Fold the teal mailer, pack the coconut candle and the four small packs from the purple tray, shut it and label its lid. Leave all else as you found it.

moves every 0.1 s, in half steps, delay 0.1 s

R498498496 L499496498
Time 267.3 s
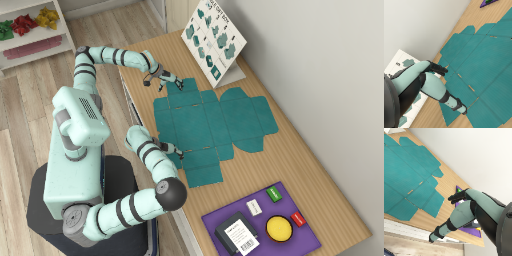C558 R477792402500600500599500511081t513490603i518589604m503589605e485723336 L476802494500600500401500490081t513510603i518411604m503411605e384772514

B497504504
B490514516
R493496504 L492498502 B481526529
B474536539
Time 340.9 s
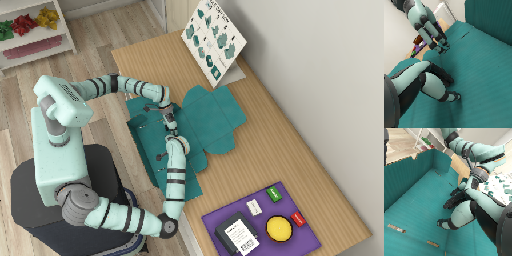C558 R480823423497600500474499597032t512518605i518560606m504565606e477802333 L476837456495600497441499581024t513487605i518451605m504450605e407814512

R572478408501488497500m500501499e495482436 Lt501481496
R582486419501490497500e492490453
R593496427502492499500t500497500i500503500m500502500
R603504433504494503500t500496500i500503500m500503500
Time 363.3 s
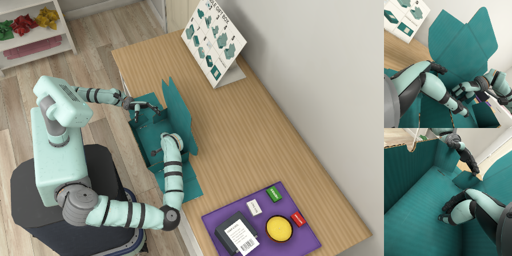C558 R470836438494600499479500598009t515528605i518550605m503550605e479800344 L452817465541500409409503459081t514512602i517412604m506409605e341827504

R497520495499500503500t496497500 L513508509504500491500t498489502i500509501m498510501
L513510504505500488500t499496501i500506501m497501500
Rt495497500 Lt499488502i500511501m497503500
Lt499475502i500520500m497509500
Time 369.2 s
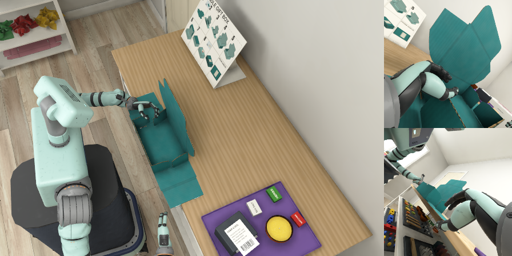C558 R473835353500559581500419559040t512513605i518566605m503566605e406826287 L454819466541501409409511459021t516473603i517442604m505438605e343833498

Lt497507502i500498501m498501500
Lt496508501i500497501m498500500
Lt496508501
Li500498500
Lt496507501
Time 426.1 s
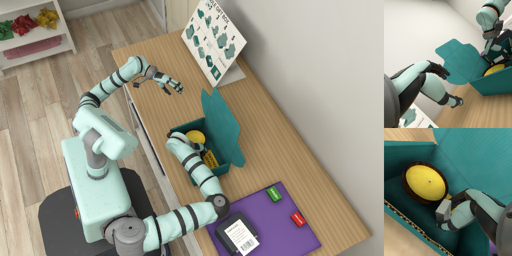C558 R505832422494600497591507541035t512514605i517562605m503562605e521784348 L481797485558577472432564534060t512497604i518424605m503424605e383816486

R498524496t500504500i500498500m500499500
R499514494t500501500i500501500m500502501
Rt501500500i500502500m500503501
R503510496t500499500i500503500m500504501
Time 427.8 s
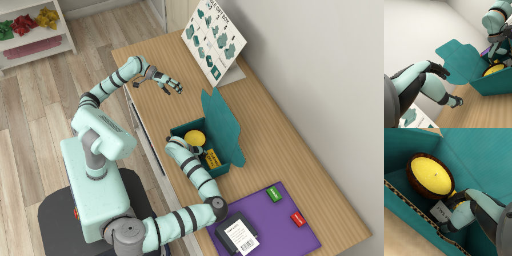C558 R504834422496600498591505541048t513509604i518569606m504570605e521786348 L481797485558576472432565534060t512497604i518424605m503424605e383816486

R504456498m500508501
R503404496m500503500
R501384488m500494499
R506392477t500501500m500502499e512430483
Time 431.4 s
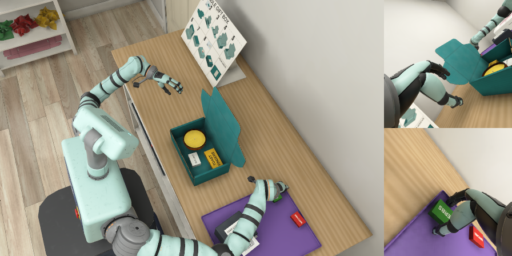C558 R587835382500600500588500548063t512501605i518577606m504577606e524794309 L481797485558576472432564534060t512497604i518424605m503424605e383816486

Rt500508500i499493500m500492500
Rt500511500i500489500m500488500
Rt500511500i500490500m500488500
Rt500510500i500490500m500495500
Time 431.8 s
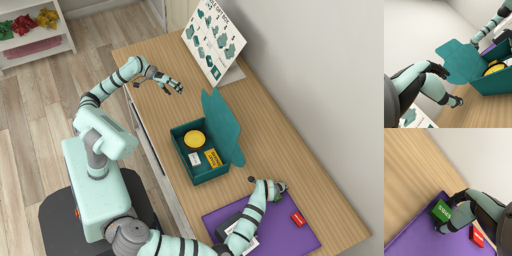C558 R587835382500600500588500548044t513510605i518568606m504567606e524794309 L481797485558576472432564534060t512497604i518424605m503424605e383816486

Rt500503500i500495500m500495500
Rt500503500i500496500
Ri500498499m500498499
Rt501508499i500495499m500498499
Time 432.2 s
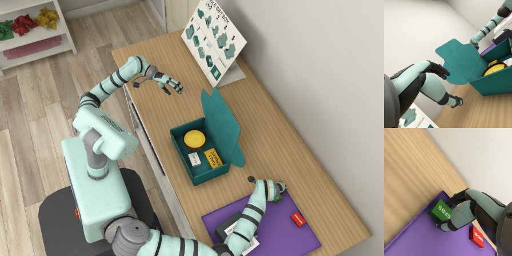C558 R587835382500600500588500548038t513513605i518563606m504563606e524794309 L481797485558576472432564534060t512497604i518424605m503424605e383816486

Rt501513498i500492499m500497499
Rt501514497m500496499
Rt501514497i500490498m500494499
Rt501514497m500493499
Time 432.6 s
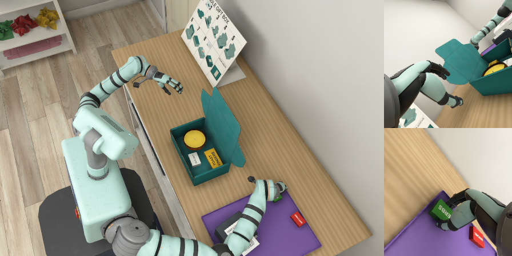C558 R587835382500600500588500548035t513515604i518563606m504563605e524794309 L481797485558576472432564534060t512497604i518424605m503424605e383816486

Ri499489498
Ri499490498m500494499
R499492498
R499466498
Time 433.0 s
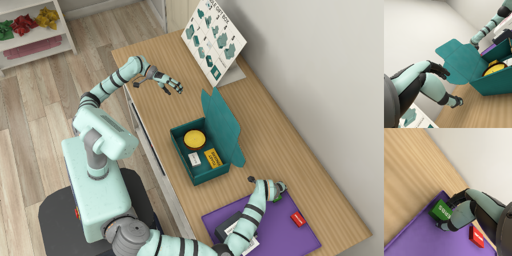C558 R587835382500600500588500548035t513515604i517562605m504562605e524794309 L481797485558576472432564534060t512497604i518424605m503424605e383816486

R499434498
R498404496
R490390494
R466412486501500502500
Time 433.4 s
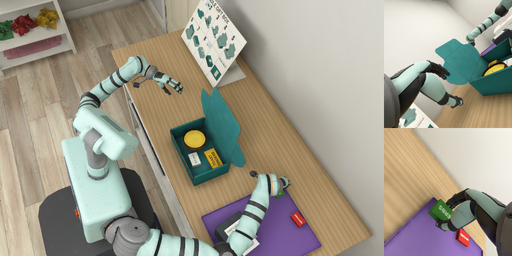C558 R586817381500600500588500548035t513515604i517562605m504562606e526786308 L481797485558576472432564534060t512497604i518424605m503424605e383816486

R441440476499502503500
R416468466
R395488461499502503500
R386498456498504505500
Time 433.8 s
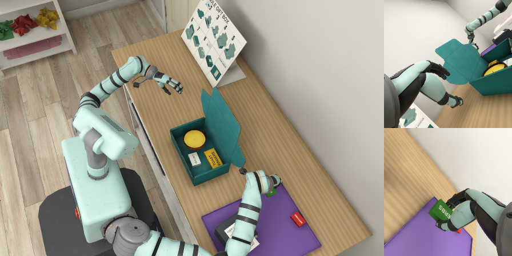C558 R569809375500600500589500547035t513515604i517562605m504562606e524782296 L481797485558576472432564534060t512497604i518424605m503424605e383816485

R387500458497504508500
R392500471
R396500489498502505500
R404500514498504505500
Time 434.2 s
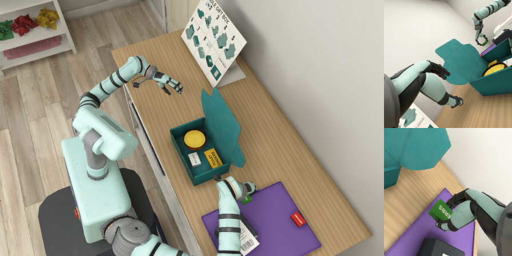C558 R545809370498600499590503544035t513515604i517562605m504562606e521777286 L481797485558576472432564534060t512497604i518424605m503424605e383816486

R411500538498502505500
R420498563498502505500t500514497
R423498583
R427498595
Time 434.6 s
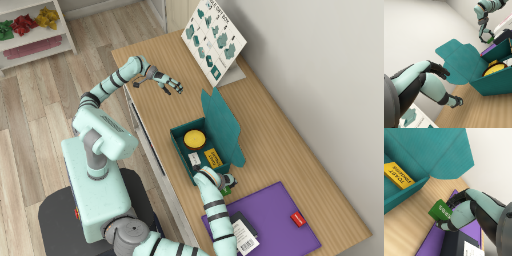C558 R528809383495600498590505542035t513515604i517562605m504562606e527774302 L481797485558577472432564534060t512497604i518424605m503424605e383816486

R429496596499502503500
R432500592
R440510581e493500606
R459540552501500502500e490534570
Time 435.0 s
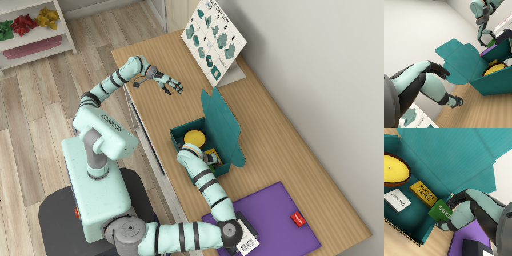C558 R514810404494600497591507541035t512515604i517562605m504562606e528770328 L481797485558577472432564534060t512497604i518424605m503424605e383816486

R480572523e492562529
R494588505e492578506
R499590498
R500574496
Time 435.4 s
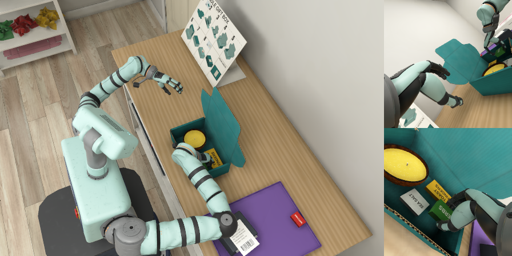C558 R511829408493600497591508541035t512515604i517562605m504562606e526784332 L481797485558577472432564534060t512497604i518424605m503424605e383816486

R500548496t500511499i500493499m500496499
R498524496t500504500i500498500m500499500
Rt500499500i500501500m500501500
Rt500499500i500502500m500502500
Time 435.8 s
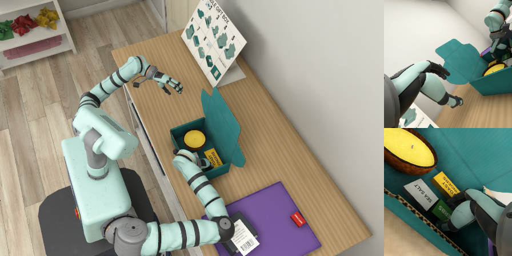C558 R511835407494600497591507541037t512513605i517562605m503563606e525789331 L481797485558576472432564534060t512497604i518424605m503424605e383816486

Rt500499500i500502500m500502500
Rt500498500i500502500m500503500
Rt500495500i500505500m500506500
Rt501496500m500505500
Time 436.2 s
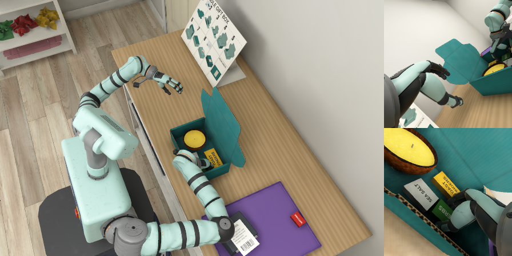C558 R511836407493600497591507541042t512511604i517565605m503566606e525789331 L481797485558576472432564534060t512497604i518424605m503424605e383816486

Rt501498500
hold
Rt500501500
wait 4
R498496496
hold
hold
R499446498
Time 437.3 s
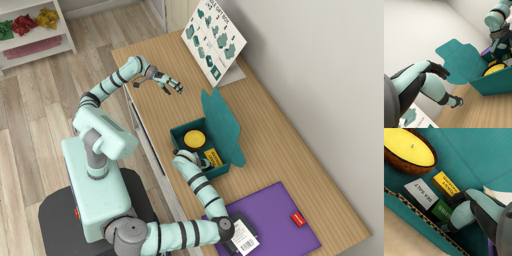C558 R511836407493600497591507541047t513510605i517569605m503570606e525789331 L481797485558576472432564534060t512497604i518424605m503424605e383816486

R500396496
R502384490
R506394481500502500500t500498500i500502500m500501500
R525424456504516498500e507442461
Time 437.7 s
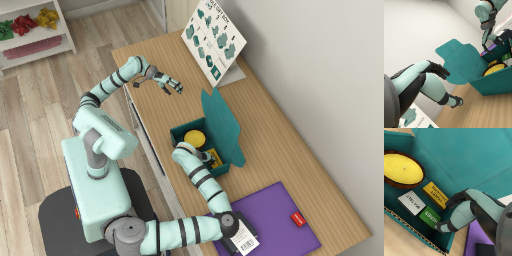C558 R512813406494600498591507541047t513509605i517569605m503570606e528772330 L481797485558576472432565534060t512497604i518424605m503424605e383816486

R544458427505528497500t500497500i500503500m500502500e506464432
R557482404505534497500t500497500i500503500m500503500e503478409
R563494394507538496500e497488396
R565496393507538496500t500497500i500503500m500503500e489492394
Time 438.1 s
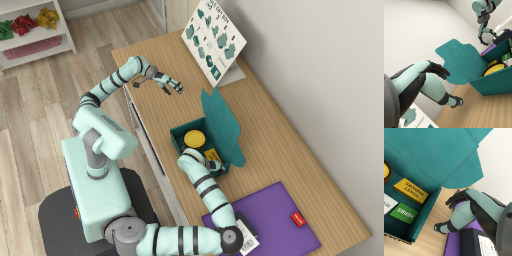C558 R524808387496600505598503518053t513506605i518572605m503572606e528766311 L481797485558576472432564534060t512497604i518424605m503424605e383816486

R564496396506538495500e482494397
R570498407506538495500t500496500i500503500m500503500
R578500419506538495500t500497500
R586502435507540496500t500496500i500503500m500504500
